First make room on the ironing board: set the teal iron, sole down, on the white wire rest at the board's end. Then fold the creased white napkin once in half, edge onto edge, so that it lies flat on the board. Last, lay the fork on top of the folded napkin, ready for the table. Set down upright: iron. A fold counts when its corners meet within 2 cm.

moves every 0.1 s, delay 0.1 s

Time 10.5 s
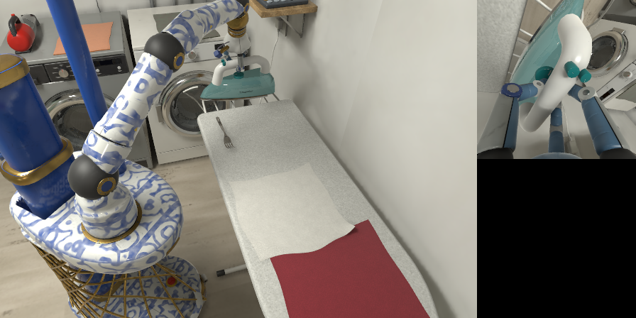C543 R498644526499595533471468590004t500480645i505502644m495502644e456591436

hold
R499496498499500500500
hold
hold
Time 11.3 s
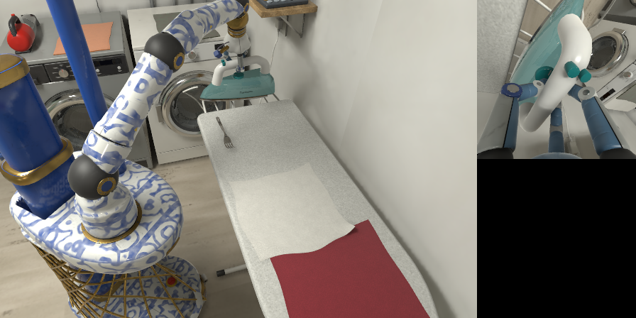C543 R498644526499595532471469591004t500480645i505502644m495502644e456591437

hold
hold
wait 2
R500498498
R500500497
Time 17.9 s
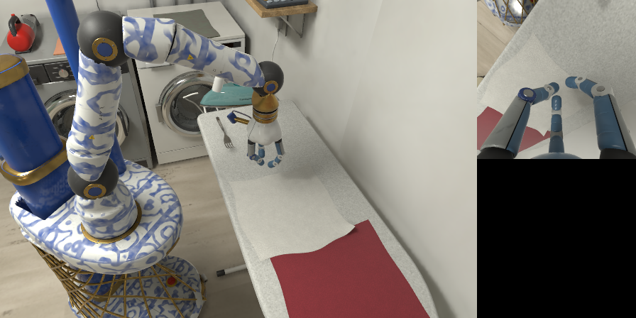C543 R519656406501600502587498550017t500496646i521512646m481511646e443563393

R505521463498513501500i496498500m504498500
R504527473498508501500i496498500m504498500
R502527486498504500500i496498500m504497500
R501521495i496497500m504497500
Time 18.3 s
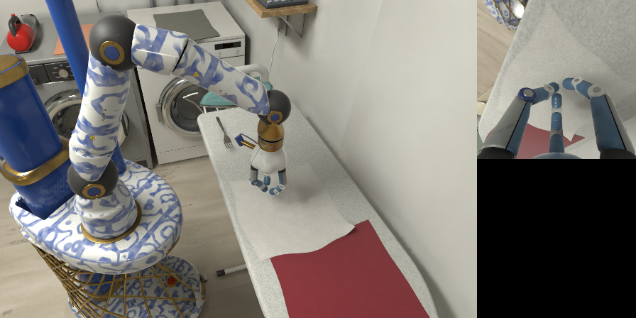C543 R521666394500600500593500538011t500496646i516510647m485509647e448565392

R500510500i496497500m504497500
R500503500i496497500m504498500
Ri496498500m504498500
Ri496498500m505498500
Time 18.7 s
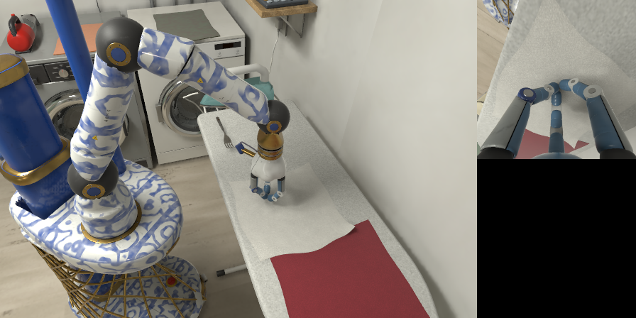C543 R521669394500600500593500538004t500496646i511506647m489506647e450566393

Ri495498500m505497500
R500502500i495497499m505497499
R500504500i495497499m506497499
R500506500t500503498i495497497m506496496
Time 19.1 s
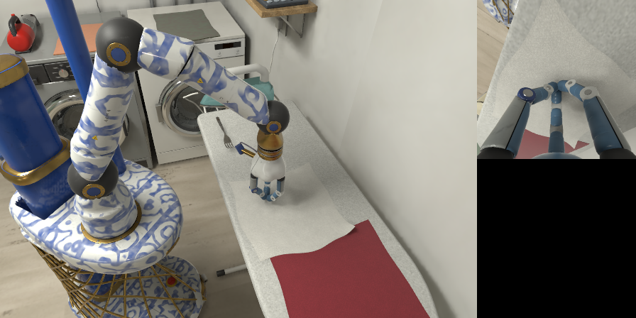C543 R521670394500600500593500538000t500495647i509505647m492505648e450566393

R500506500t500505498i494497497m507496496
R500505500
R500505500
R500500500t500509496i490494494m511493494
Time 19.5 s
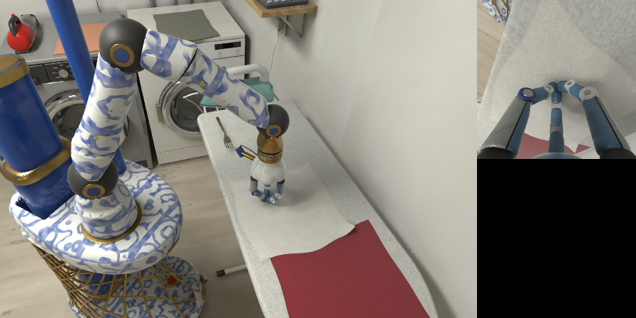C543 R521672394501600500593499538000t500496647i507504647m493504647e451566393

Rt500518489i478487484m523487483
Rt500526480i469481471m533481470
Rt500527480i469481471m533480469
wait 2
Rm532480470
R498500499
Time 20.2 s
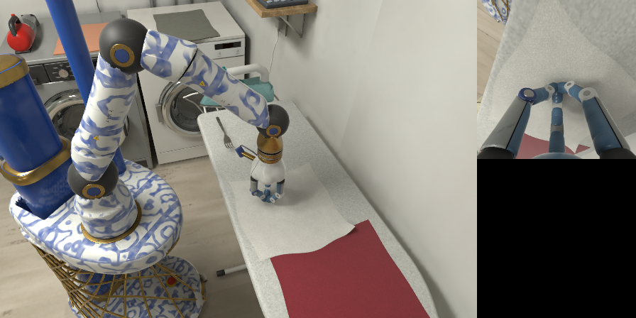C543 R521672394501600500593500538000t500497646i505505646m495505647e451566393

R495501498500499500500
R490501496500498500500
R485502494500497500500
R482502492500496500500
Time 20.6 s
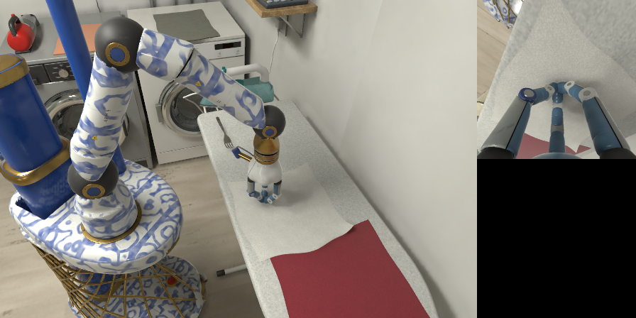C543 R517672393501600500592499540000t500497646i506505646m495505647e448565392

R480501491500496501500
R481502490500497501500
R481502491500497501500
R480502491500496501500
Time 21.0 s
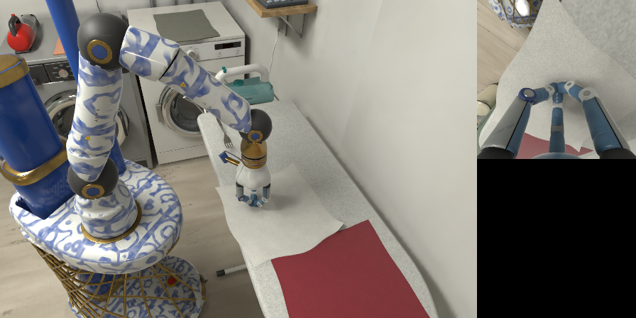C543 R510672389501600500589499545000t500497646i506505646m495506647e442562389

R480502491500496501500
R481502491500496501500
R481502491500496501500
R484502493500497501500
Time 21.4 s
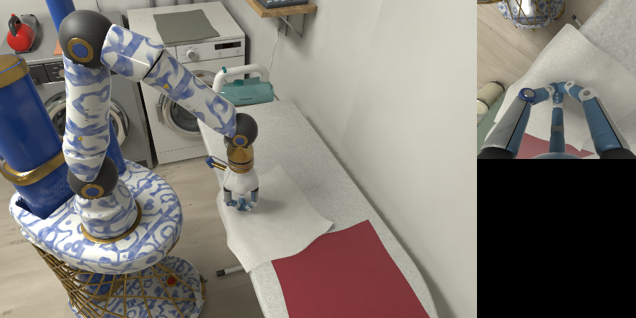C543 R502672385501600500587499550000t500497646i506505646m495506647e436560387

R489502495
R494502497499499501500
hold
R498502499500500501500
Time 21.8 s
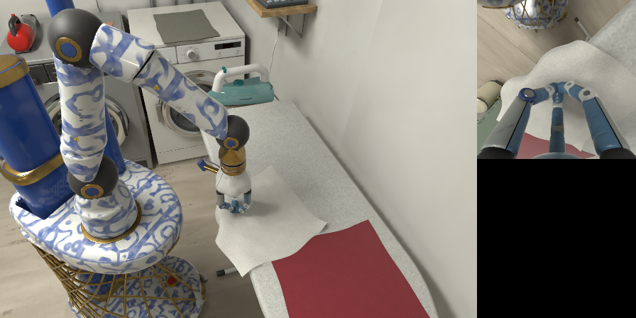C543 R499672384501600500586499552000t500497646i506505646m495506647e433560386

hold
hold
hold
hold
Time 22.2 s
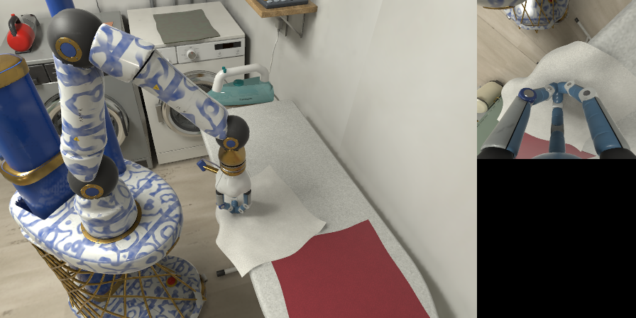C543 R499672384501600500586499551000t500497646i506505646m495506647e433560386

hold
R499491499
R499481498500500500500t500517487i477485479m524484478
R498477490502501495500t500490499i502499496m499499495
R497480481504503490500t500465502i525513501m473514500
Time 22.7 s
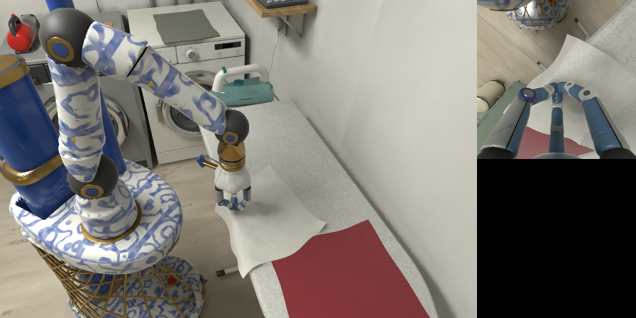C543 R499665383503600501586496551000t500494645i506504645m494504645e428559384

R495486473506504486500t500463501i531518502m467519501
R495492471507504484500i529517503
R495495470506505483500t500487499i516509500
R494495470506505483500m494503500
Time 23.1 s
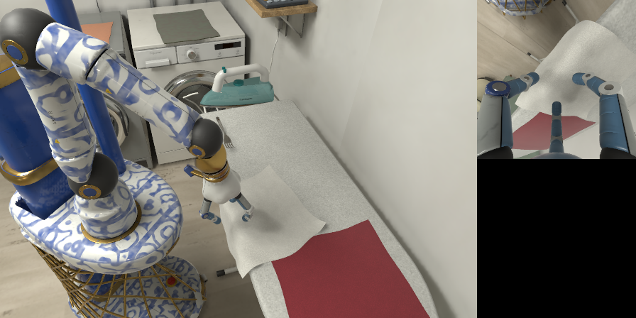C543 R498661371526596510585472544069t500457647i537521647m463522647e414558380

R494495469507505483500
R495496468507505483500
R497498468507505483500
R499501469507504484500e494503483
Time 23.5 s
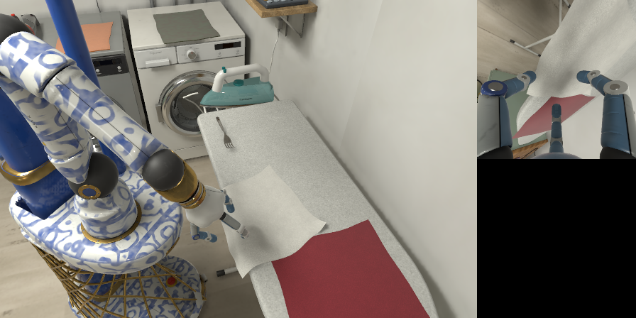C543 R497659358550585517578447533074t500455647i539522647m461522647e405559376

R503506472507503486500e510501485
R504511475507503489500e539497500
R506511476506504490500e579497527
R509511478503503490500
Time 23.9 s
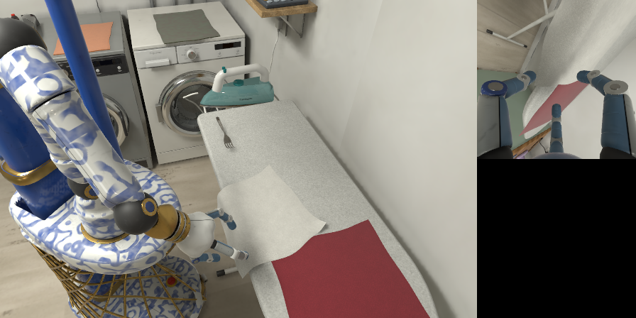C543 R498662347565573523569431523074t500455647i539522647m461522647e422559377

R510514481502503491500
R509520485503502493500
R506523492502501495500
R505523499
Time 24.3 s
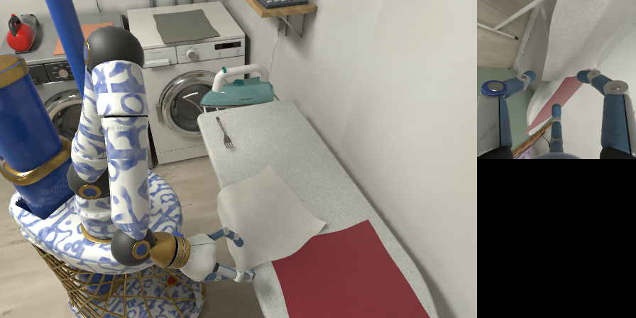C543 R503670341573565523562424519074t500455647i539522647m461522647e454567379

R502514502
hold
R500500500
R500500500
R501500500t500504500i497499500m503498500
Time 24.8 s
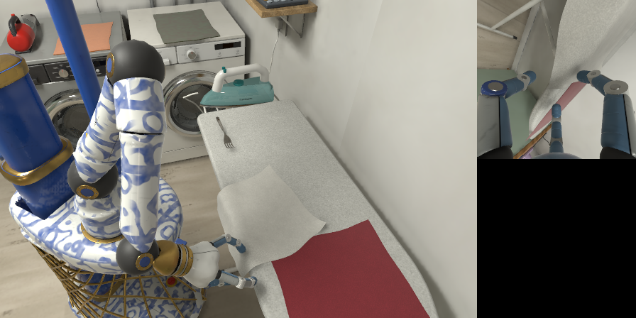C543 R503673341573564523562424519074t500455647i539522647m461522647e458570378

R506500502t500505500i496498500m504497500
R511499504500501500500t500505500i496498500m504497500
R514499505t500505500i496498500m505498500
R513499506t500505500i496498500m505498500
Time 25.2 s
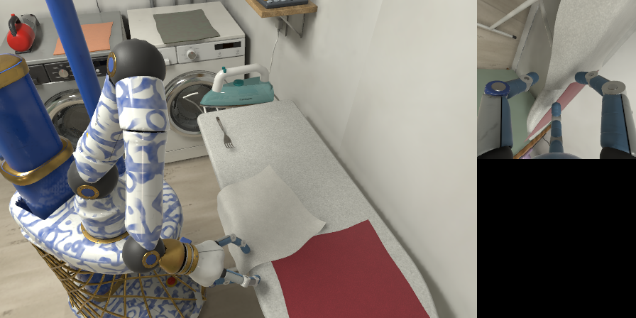C543 R507673342573565522562424519064t500461647i535520647m465520647e458569380

R508498503t500505500i496498500m505498500
R503496501t500505500i496497500m505497500
R500494500t500505500i496497500m505497500
R499494499t500505500i496497500m505497500
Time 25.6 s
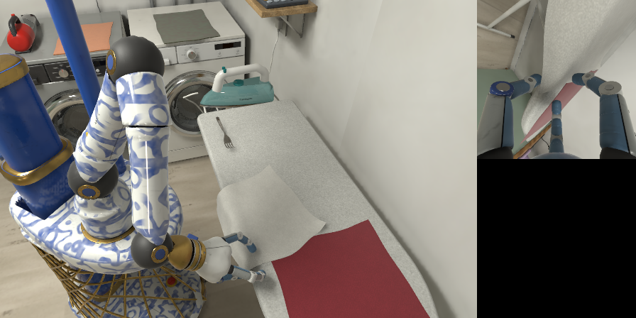C543 R509672343573565522562424519052t500467647i531517647m471517647e456569381

R498493499t500505500i496498500m505497500
R498493499t500505500i496498500m505497500
R498493500t500505500i496498500m505497500
R498494500t500505500i496498500m505497500
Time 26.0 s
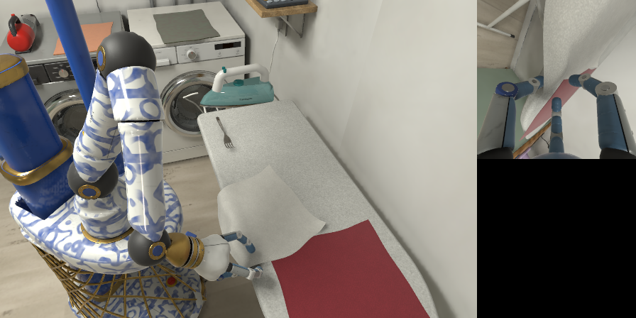C543 R509669343573565522562424519039t500473647i526515647m477513647e453567381

R497496499t500505500i496498500m505497500
Rt500505500i496498500m505497500
R498500499t500505500i496498500m505497500
R498502500t500505500i496498500m505497500
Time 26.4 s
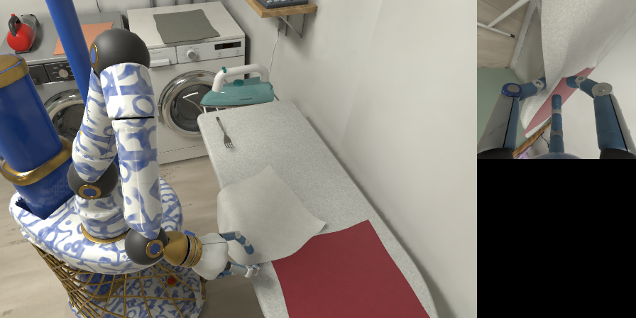C543 R508668343573565522562424519027t500480647i521512647m483510647e451566381

R498502499t500505500i496497500m505497500
R498502499t500505500i496497500m505497500
R498502499t500505500i496497500m505497500
R498503500t500505500i495498500m505497500
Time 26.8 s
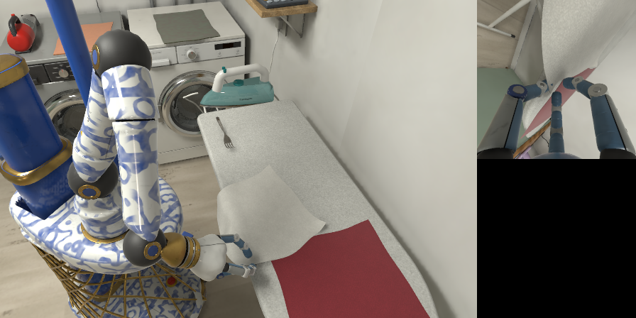C543 R507669342573564522562424519015t500486647i517509647m489507647e452566380

R498503500t500505500i495498500m505497500
R498503500t500505500i495498500m506497499
R498502499t500505500i495497500m506497499
R498502499t500506500i495497500m505497500
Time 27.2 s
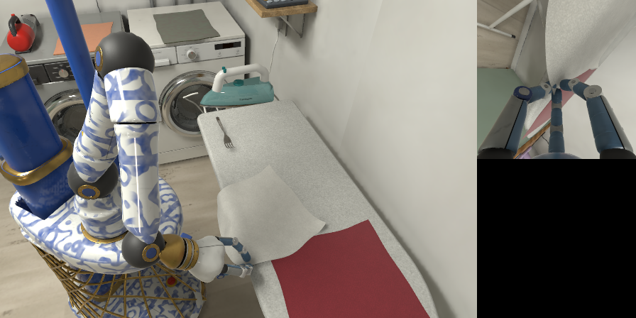C543 R506670342573564522562424519003t500492647i511507647m494504647e453567380

R497502499t500506500i495497500m505496500
R498502500t500507499i495496499m505496499
R499502500t500504498i493495499
Rt500510495i490493494m512493493
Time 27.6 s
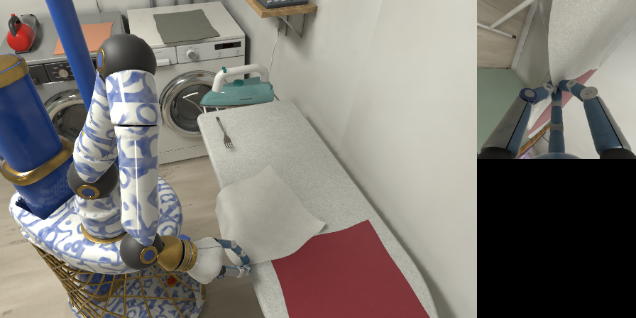C543 R505671342573564522562424519001t500493649i510507649m494503649e454568379

Rt500519489i480487486m522487484
Rt500526483i473482477m531483474
Rt500527483i472482477m531482473
hold
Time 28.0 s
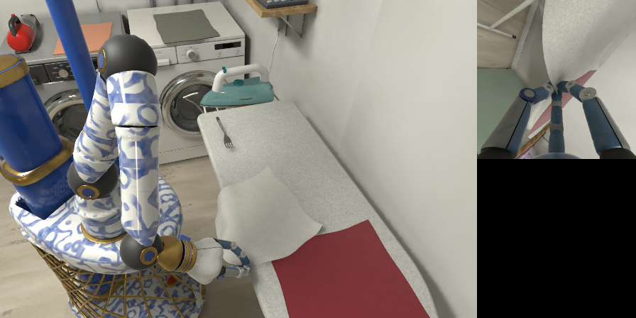C543 R505671342573565522562424519000t500494648i508506648m495503649e454568379

Rt500526483
hold
hold
hold
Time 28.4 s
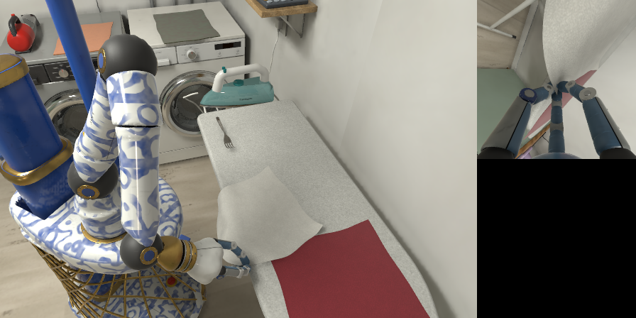C543 R505671342573565522562424519000t500494648i508507648m495503649e454568379

hold
hold
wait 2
R501496501499499503500
R504490502498499507500
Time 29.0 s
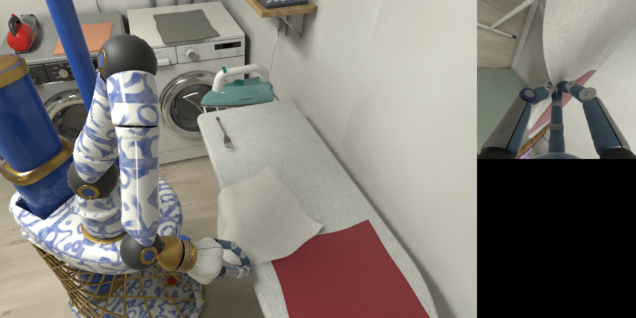C543 R505671342572566522563425519000t500494648i508507648m495503649e453567380

R508482504497499511500
R512477506495498515500e467487518
R515476507494497517500
R518477508493497518500
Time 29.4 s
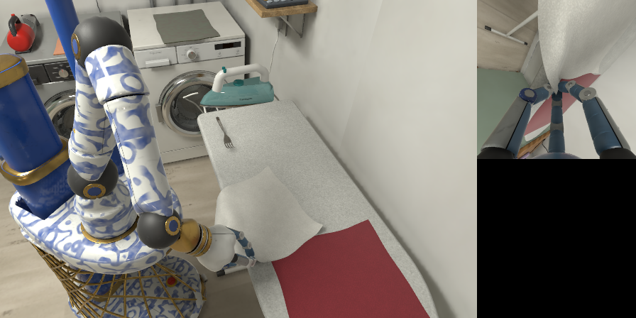C543 R509663345557580520576440526000t500494648i507507647m496504649e441562387

R521479509493497518500
R523482511493497518500
R525486513493496518500
R525490513493496517500
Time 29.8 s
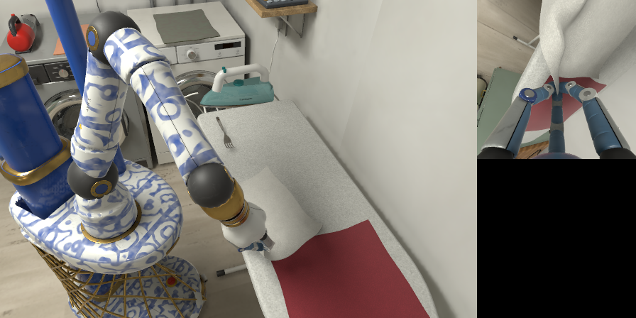C543 R518655349532594513587465535000t500494648i506507647m496504649e449566399

R525493513493496516500e537525523
R526495514494495516500e537528519
R528499515494495514500e535527513
R529503516495495512500e532527509
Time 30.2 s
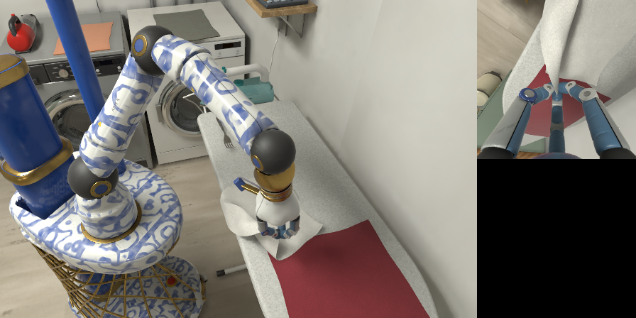C543 R528653355509600504589490544000t500495648i506507647m496504649e464577407

R529506516495495510500
R529509515495495510500
R528512515496496507500
R526515514498498504500
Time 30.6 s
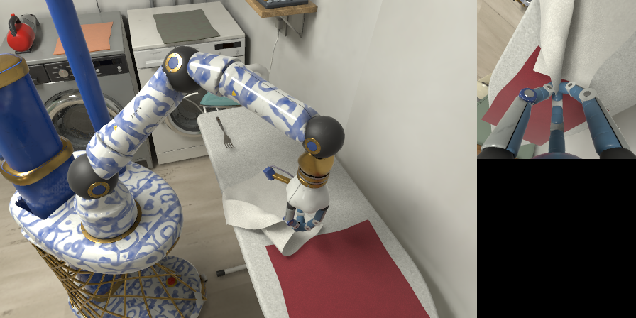C543 R540657361494600497587506550000t500495648i506508647m496504649e476589408

R525516514499500502500
R524517513499500501500
R522519512499500501500
R519520510e514521499
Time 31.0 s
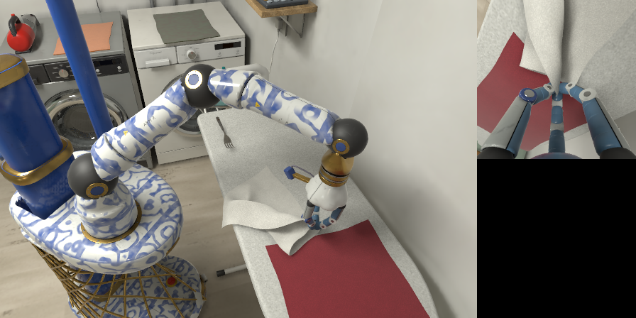C543 R550664367491599495586511550000t500495648i505508647m496504649e484598407

R514516508
R509511505
R504505502
hold
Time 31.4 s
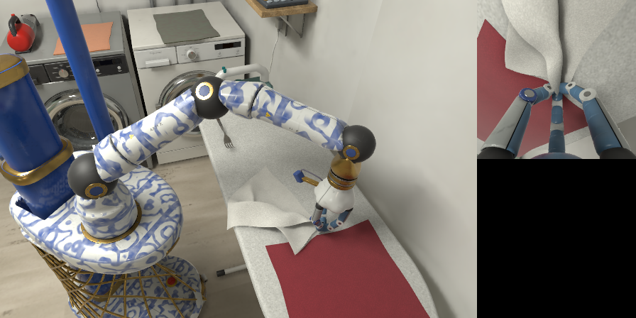C543 R554669369491599495586511550000t500495648i506508647m496504649e487603407

hold
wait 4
Rt500519487i480484482m524484479
Rt500501495i496494493m505495491
Rt500486499i512503499m485507498
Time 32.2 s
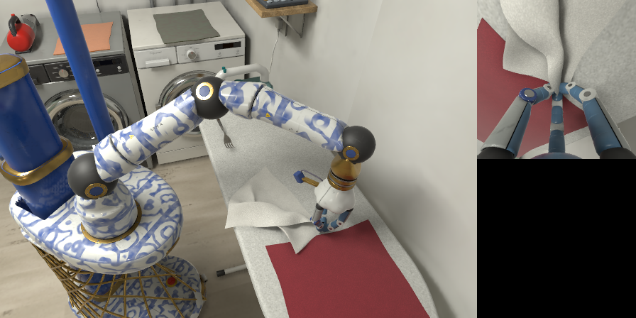C543 R554669369491599495586510550000t500494648i506508647m496504648e486603407

Rt500483499i516506500m481510499
Rt500482501i516507502m484509501
Rt500490500i509504501
Rt500496500
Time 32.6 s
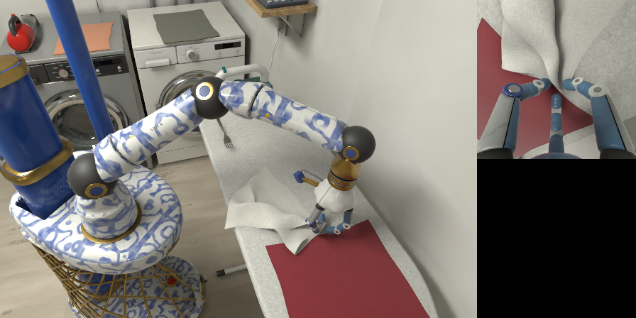C543 R554669369491599495586510550032t500476647i521513646m480512646e486603407

hold
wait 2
R500488500t500496500i504502500m496503500
R498475500t500490500i509505500m491505500
R489470499502499498500t500487500i511506500m488507500
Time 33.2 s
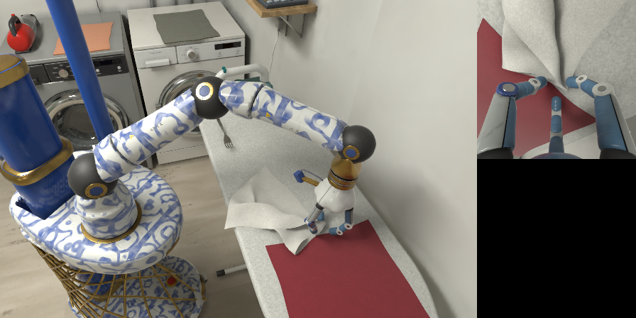C543 R554666370491599495586510550040t500471646i524514646m476514646e486601406

R478472498505497495500m491505500
R463481497509495491500i505503500e464459511
R450492496511493489500e453453509
R444499496512492488500e448452498
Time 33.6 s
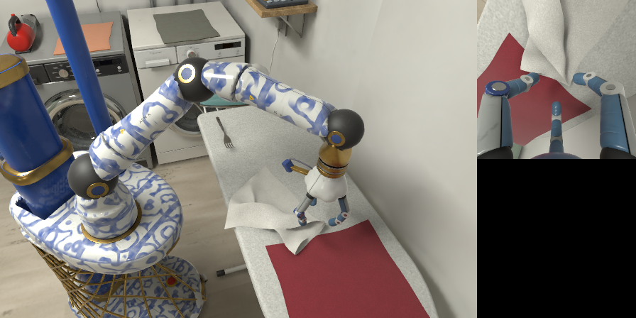C543 R543657369501600504584497554063t500460646i534520646m466520647e471584409

R442501495512492488500e445453486
R444500495512492488500e446459477
R446500496512492489500
R445500496512492489500
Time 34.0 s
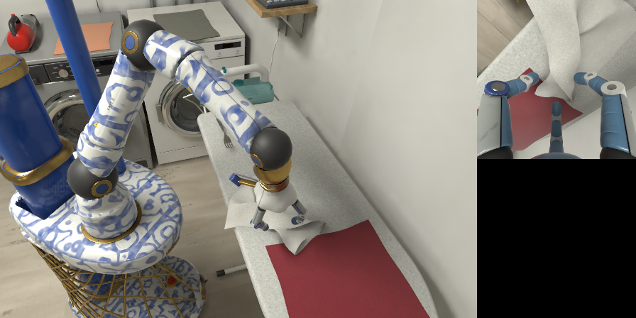C543 R520657367519595523574471561064t500460646i534520646m466520647e447566400

R445501496512492488500
R450503499512492487500
R458507502512493488500e433497430
R468511507512494487500e448506441
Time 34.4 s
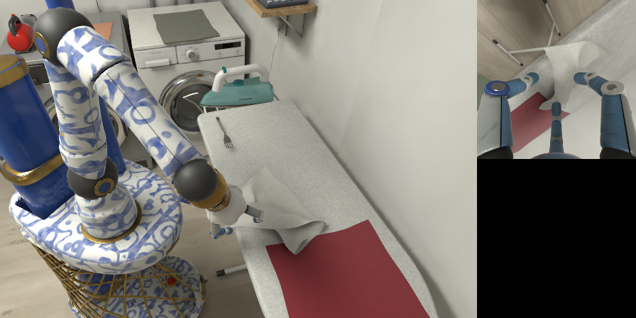C543 R499657367533585542559447561064t500460646i534520646m466520647e418559373

R478514511512494487500e465511451
R486519512510495489500
R492524510508496491500
R499527506504498495500
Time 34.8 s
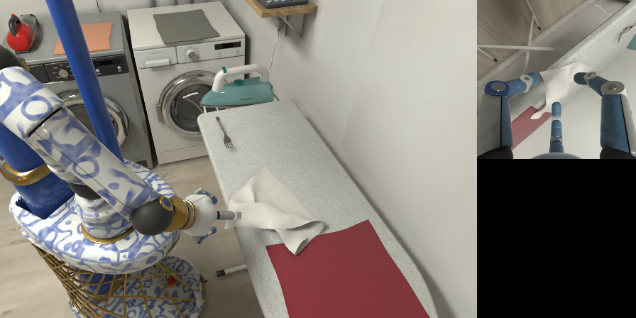C543 R490664372543569557543428555064t500460646i534520646m466520647e406566350

R504527503
R504517502
hold
R500500500
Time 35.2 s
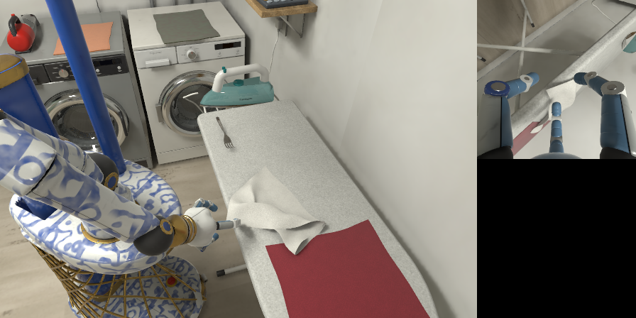C543 R491673373545566560540425553064t500460646i534520646m466520647e408571339

hold
R501500500t500502500i498499500m502499500
R506500503t500505500i496498500m504498500
R512500505
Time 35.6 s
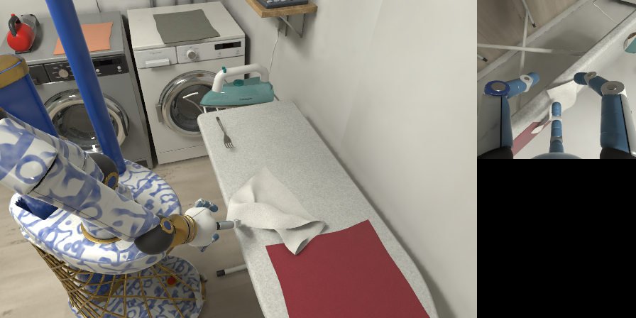C543 R492673373545567559540426554062t500461646i534520646m466519647e409572339

R515500506t500505500i496498500m504498500
R514499506t500505500i496497500m504497500
R509499504t500505500m504497500e509499500
R505498501t500505500i496498500m504498500
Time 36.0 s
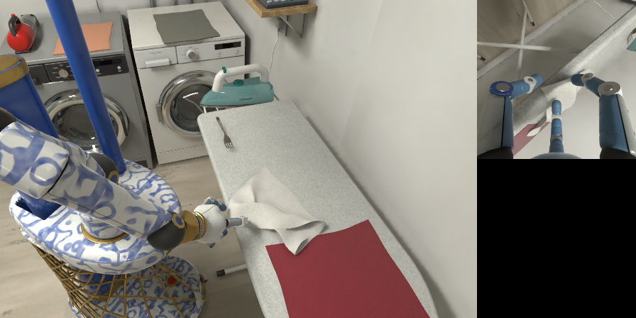C543 R497673376544567560540426554050t500468646i529517646m471517647e413572337

R501496500t500504500i496498500m504498500
R499495499t500504500i496498500m504498500
R499495499t500504500i496498500m504498500
R499495498t500504500i496498500m504498500
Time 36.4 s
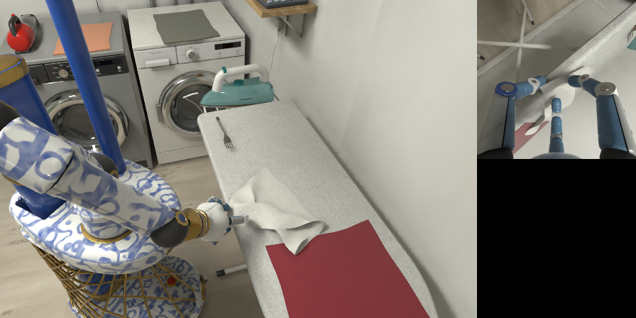C543 R498671376545567559540426554040t500473646i524514646m476514647e413571339

R499496498t500504500i496498500m504498500
R500497499t500504500i497498500m504498500
R500498500t500504500i497498500m504497500
Rt500504500i497498500m504497500
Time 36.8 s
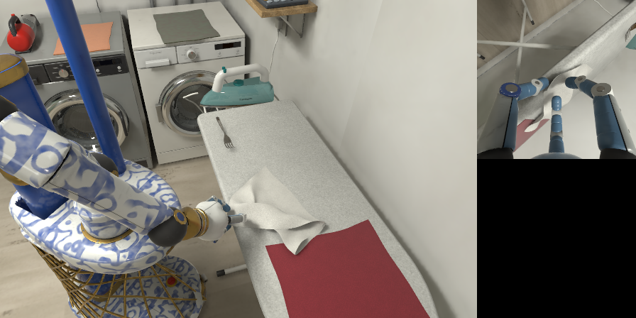C543 R498670375545567559540426554030t500478646i520512646m480512647e412570341

R499500499t500504500i496498500m504497500
R499501498t500504500i496498500m504498500
R499502498t500504500i496498500m505498500
R498502499t500504500i496497500m505498500
